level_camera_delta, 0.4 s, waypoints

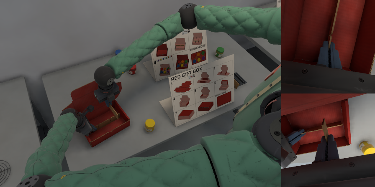R -129 909 624, 1 100 1, 82 -1 57, 2. L -212 1037 551, 35 90 24, 57 0 -82, 2. Base. Camera 1076, 3 80 61, 100 -4 0

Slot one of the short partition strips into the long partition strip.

R485575499500500501498 L500500500500500500498 B500500500
